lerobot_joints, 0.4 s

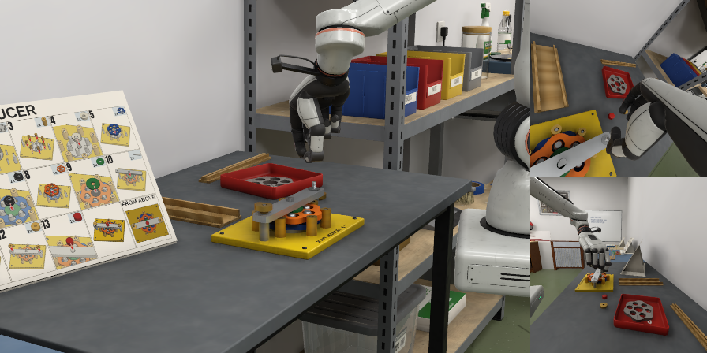R joints -19 -8 127 -62 73 83, 486 14 115, 0 2 -100, 44 -90 -2, 21, tips 24 36 155, 24 96 157, 9 62 105, -14 57 93, -30 56 84. Torso joints 450. Base. Camera 159 1693 501, 23 -94 -24, -97 -24 0
{"j1.pos": -18.8, "j2.pos": -7.8, "j3.pos": 127.2, "j4.pos": -61.6, "j5.pos": 73.2, "j6.pos": 82.8, "grip.pos": 16, "thumb_x.pos": 24.1, "thumb_y.pos": 36.5, "thumb_z.pos": 155.0, "index_x.pos": 23.8, "index_y.pos": 96.2, "index_z.pos": 156.8, "middle_x.pos": 9.2, "middle_y.pos": 61.7, "middle_z.pos": 104.9, "ring_x.pos": -13.9, "ring_y.pos": 56.8, "ring_z.pos": 93.4, "little_x.pos": -30.5, "little_y.pos": 55.6, "little_z.pos": 84.4, "t1.pos": 449.7, "forward.pos": 0.0, "left.pos": 0.0, "turn_left.pos": 0.0}

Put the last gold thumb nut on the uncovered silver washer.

{"j1.pos": -7.0, "j2.pos": -6.2, "j3.pos": 130.3, "j4.pos": -63.0, "j5.pos": 67.8, "j6.pos": 86.6, "grip.pos": 16, "thumb_x.pos": 24.2, "thumb_y.pos": 36.7, "thumb_z.pos": 155.0, "index_x.pos": 23.6, "index_y.pos": 96.1, "index_z.pos": 156.8, "middle_x.pos": 9.1, "middle_y.pos": 61.7, "middle_z.pos": 105.0, "ring_x.pos": -13.9, "ring_y.pos": 56.5, "ring_z.pos": 92.6, "little_x.pos": -29.9, "little_y.pos": 55.3, "little_z.pos": 83.9, "t1.pos": 449.7, "forward.pos": 0.0, "left.pos": -0.2, "turn_left.pos": 0.0}
